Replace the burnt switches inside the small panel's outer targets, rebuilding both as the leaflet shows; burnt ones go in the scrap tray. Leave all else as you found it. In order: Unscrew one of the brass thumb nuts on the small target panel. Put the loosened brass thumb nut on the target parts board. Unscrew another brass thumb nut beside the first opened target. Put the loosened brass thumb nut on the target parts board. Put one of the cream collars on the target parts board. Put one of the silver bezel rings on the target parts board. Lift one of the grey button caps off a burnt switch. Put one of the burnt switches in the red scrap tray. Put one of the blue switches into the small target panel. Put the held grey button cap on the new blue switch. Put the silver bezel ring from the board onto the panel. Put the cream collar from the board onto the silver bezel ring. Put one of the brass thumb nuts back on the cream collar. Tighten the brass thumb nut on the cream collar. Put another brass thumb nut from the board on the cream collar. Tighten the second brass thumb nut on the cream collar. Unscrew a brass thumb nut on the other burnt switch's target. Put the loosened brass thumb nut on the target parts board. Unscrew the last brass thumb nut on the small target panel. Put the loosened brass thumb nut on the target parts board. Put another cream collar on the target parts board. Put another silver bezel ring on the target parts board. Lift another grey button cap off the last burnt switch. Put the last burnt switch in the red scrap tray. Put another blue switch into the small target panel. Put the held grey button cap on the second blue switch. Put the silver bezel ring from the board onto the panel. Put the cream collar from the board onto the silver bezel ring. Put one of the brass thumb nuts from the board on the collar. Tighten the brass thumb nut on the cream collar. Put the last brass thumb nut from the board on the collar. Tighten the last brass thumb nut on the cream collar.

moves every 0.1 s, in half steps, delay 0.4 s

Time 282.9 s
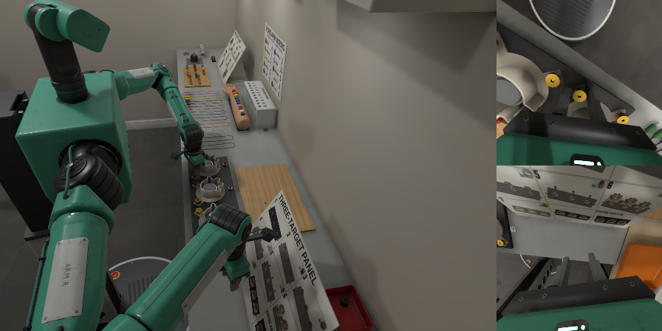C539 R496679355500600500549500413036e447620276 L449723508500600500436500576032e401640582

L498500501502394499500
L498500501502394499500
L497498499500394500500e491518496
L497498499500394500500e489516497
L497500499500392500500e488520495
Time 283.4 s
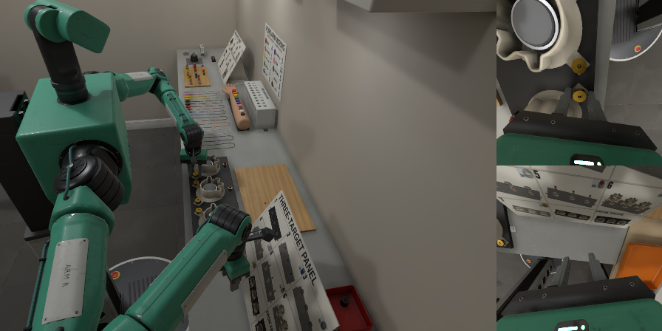C539 R496679355500600500549500413036e447621276 L449723508500600500401500489032e397646581

L500500500499394498500e488522495
L500498500500396500500e488522495
L498498501500394500500e487522493
L498498501500394500500e487520493
L497500499500394500500e489522492
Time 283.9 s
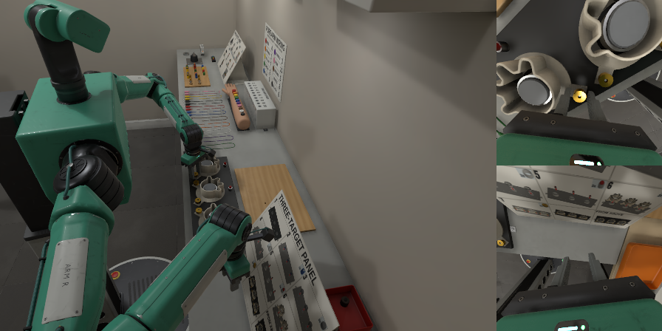C539 R496679355500600500549500413036e447620276 L449723507500600500454500411032e393652580

L499498498500394500500e489522492
L497498499500394500500e489524492
L498500501500396500500e486524491
L499500498502394499500e487524489
L500500500502394499500e487524489
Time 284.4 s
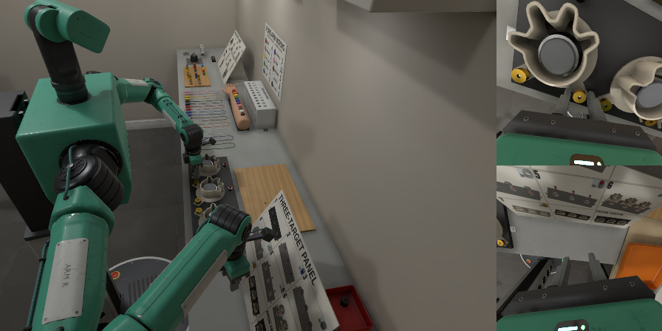C539 R496679355500600500549500413036e447621276 L449723507500600500557500418032e389659578

L498500501499402498500e488522490
L498500501499438498500
L498498501
hold
hold
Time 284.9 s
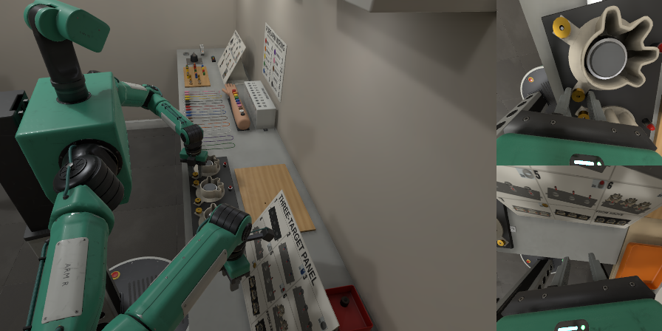C539 R496679355500600500549500413036e447620276 L449723507500600500600500492032e386664576

L498500501500500500468
hold
hold
hold
hold
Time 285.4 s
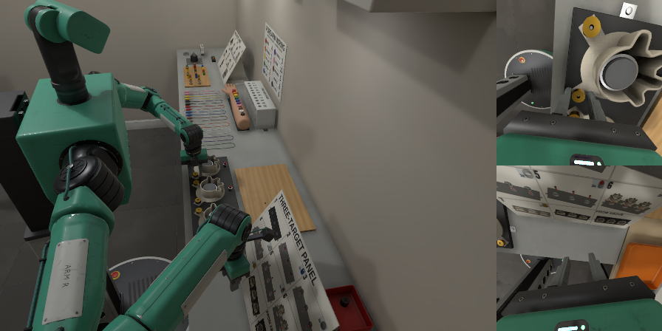C539 R496679355500600500549500413036e447621276 L449723507500600500598500519032e385665575

hold
L501500502502544499500
L501500502502588499500
L501500502500606500500
L501500502500606500500e514472511
L500500500500606500500e517472511
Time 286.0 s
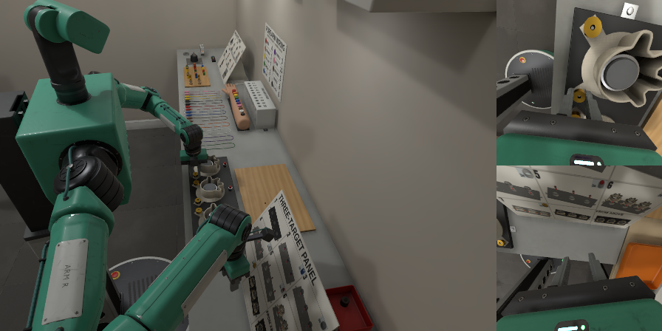C539 R496679355500600500549500413036e447621276 L449723507500600500599500516022e385665575

L500500500500608500500e516476510
L500498500500608500500e514478509
L498498501500608500500e514476509
L498498501500608500500e515478508
L498500501500606500500e515478508
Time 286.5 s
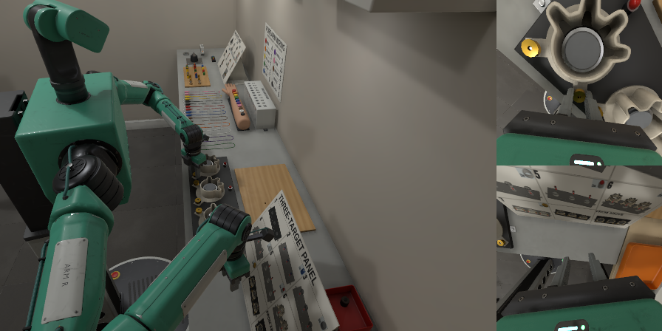C539 R496679355500600500549500413036e447620276 L449723507500600500570500429022e388659578

L500498500500606500500
L500498500500606500500
L500498500500606500500
L500500500500606500500
L500500500500606500500e516476505
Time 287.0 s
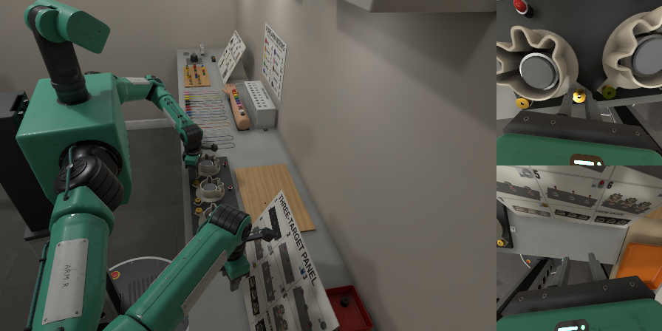C539 R496679355500600500549500413036e447621276 L449723507500600500479500402022e392654580

L500500500500606500500e518474504
L500500500500606500500e517478502
L500500500500606500500e515480503
L500500500500606500500e517480502
L500500500500606500500e516478501
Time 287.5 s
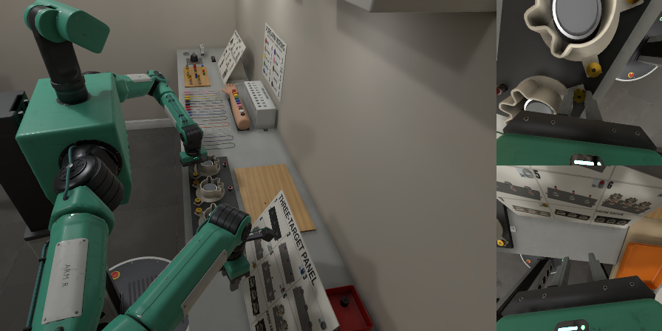C539 R496679355500600500549500413036e447621276 L449723507500600500404500473022e396647581

L500500500500606500500e516478501
L500500500500606500500e516478501
L500500500500604500500e516480501
L500500500500604500500e518478500
L500500500500606500500
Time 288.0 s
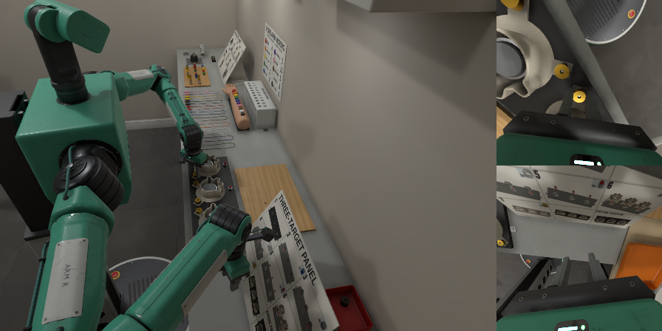C539 R496678355500600500549500413036e447621276 L449723507500600500418500557022e399642582

L500500500500608500500
L500500500500606500500
L500500500500598500500
L500500500500562500500
L500500500500524500500
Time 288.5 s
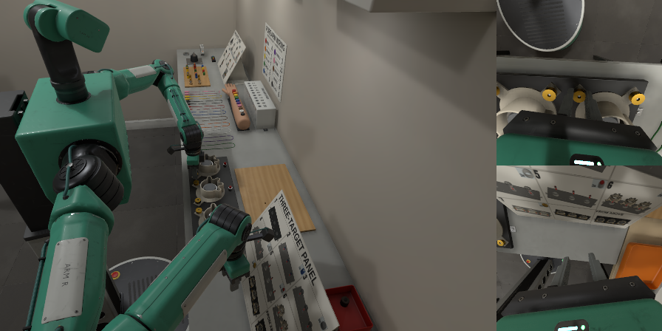C539 R496679355500600500549500413036e447620276 L449723507500600500502500600022e403636582

hold
hold
L500500500500500500514
L500500500500500500510
hold
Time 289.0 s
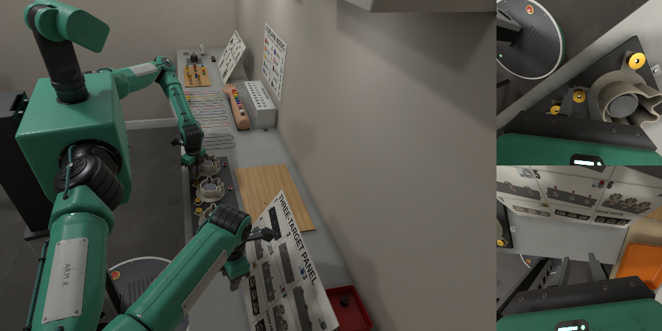C539 R496679355500600500549500413036e447620276 L449723507500600500556500583022e406632582

hold
L496498502
hold
hold
hold
L497498499500456500500
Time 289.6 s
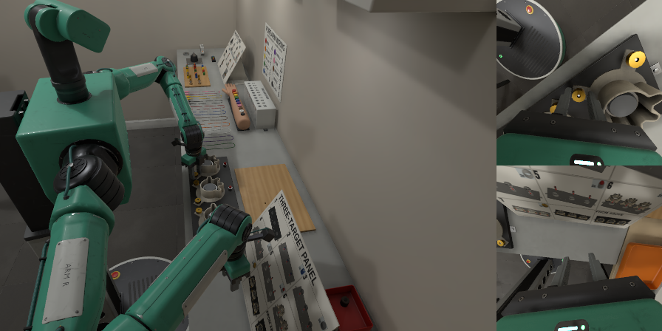C539 R496679355500600500549500413036e447620276 L449724507500600500556500583032e406632582

L497498499500412500500e491516500
L498498501500396500500
L498500501500396500500
L498500501500394500500
L498500501502394499500
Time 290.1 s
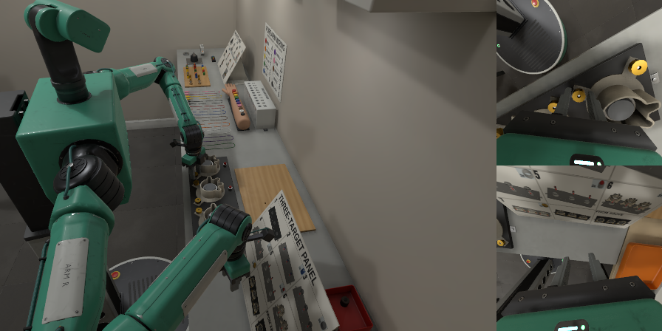C539 R496679355500600500549500413036e447620276 L449723507500600500537500593032e406633582

L498498501502394499500
L497498499500394500500e488518499
L497500499500394500500e490516498
L500500500500394500500e490520498
L500500500500394500500
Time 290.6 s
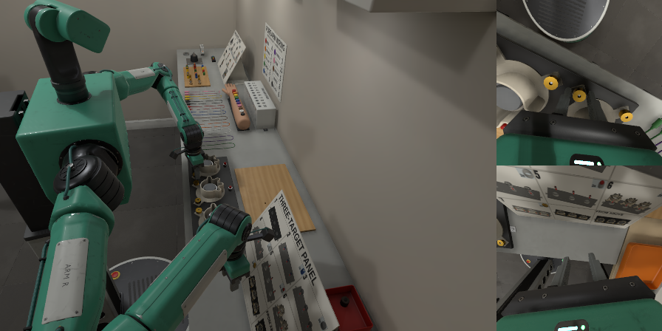C539 R496679355500600500549500413036e447621276 L449723508500600500444500583032e401639582

L497498499500396500500
L498498501500396500500
L498500501500394500500
L498500501500394500500e491518496
L497500499500394500500e491516496
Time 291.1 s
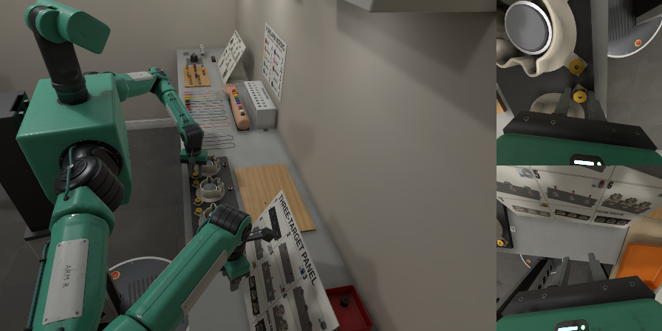C539 R496679355500600500549500413036e447621276 L449723507500600500400500498032e398645581

L498500501500394500500
L498500501500394500500
L498500501500396500500
L498498501500396500500
L497498499500394500500e490518494
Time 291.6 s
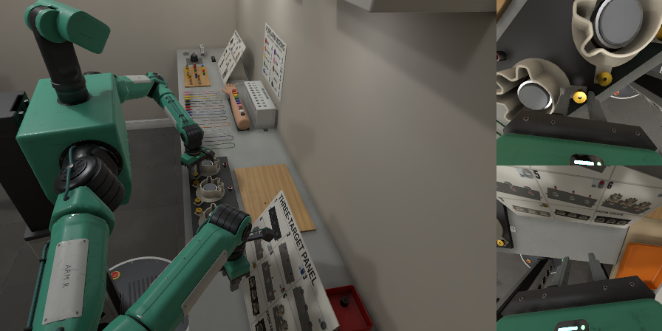C539 R496679355500600500549500413036e447621276 L449723507500600500446500416032e394650581

L496498500500394500500
L497500499500394500500
L497500499500394500500
L497500499502394499500
L497498499502396499500e489520492
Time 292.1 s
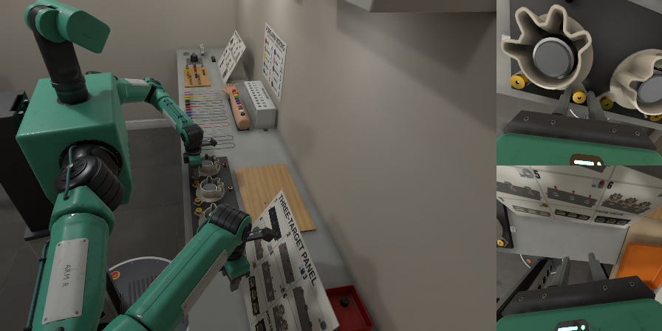C539 R496679355500600500549500413036e447621276 L449723508500600500539500408032e390656579

L496500500500396500500e489518492
L498500501500400500500e488520490
L498500501500438500500
hold
hold
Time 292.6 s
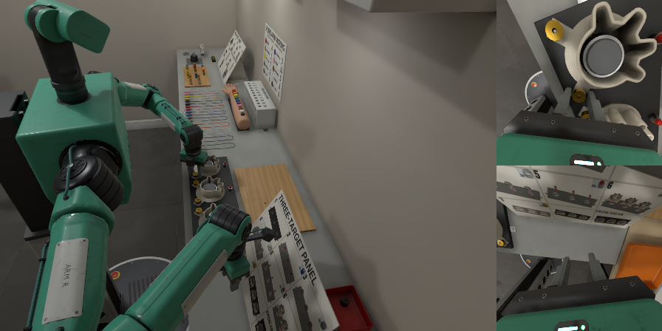C539 R496679355500600500549500413036e447621276 L449723507500600500598500482032e387663576

L498498501499500498500
hold
L498498501500500500500
hold
L498500501500500500468
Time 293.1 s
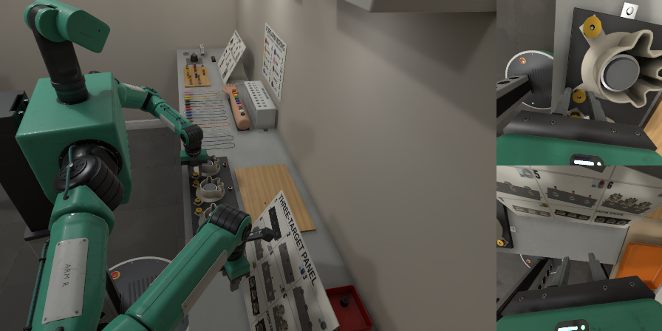C539 R496679355500600500549500413036e447621276 L449723508500600500598500519032e385665575

hold
hold
hold
hold
hold
